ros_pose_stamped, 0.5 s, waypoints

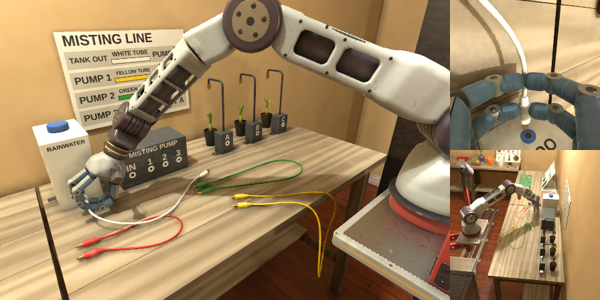R 865 565 34, 3 61 -79, 0 79 61, 0, tips 18 -7 131, 18 6 132, -18 11 130, -18 -13 130. Base. Camera 205 622 443, 72 -56 -42, -62 -78 -2
pose: {position: {x: 0.8650, y: 0.5649, z: 0.0340}, orientation: {x: 0.005, y: 0.946, z: 0.324, w: 0.016}}
gripper: {position: 0.0000}
thumb: {thumb_x: 0.0183, thumb_y: -0.0073, thumb_z: 0.1312}
index: {index_x: 0.0184, index_y: 0.0063, index_z: 0.1316}
middle: {middle_x: -0.0184, middle_y: 0.0109, middle_z: 0.1304}
ring: {ring_x: -0.0184, ring_y: -0.0133, ring_z: 0.1305}
base: {forward: 0.0000, left: 0.0000, turn_left: 0.000}

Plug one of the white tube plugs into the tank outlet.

pose: {position: {x: 0.8672, y: 0.5655, z: 0.0345}, orientation: {x: 0.005, y: 0.946, z: 0.324, w: 0.016}}
thumb: {thumb_x: 0.0183, thumb_y: 0.0136, thumb_z: 0.1133}
index: {index_x: 0.0184, index_y: -0.0247, index_z: 0.1026}
middle: {middle_x: -0.0184, middle_y: -0.0176, middle_z: 0.1070}
ring: {ring_x: -0.0184, ring_y: 0.0162, ring_z: 0.1070}
base: {forward: 0.0000, left: -0.0002, turn_left: 0.000}
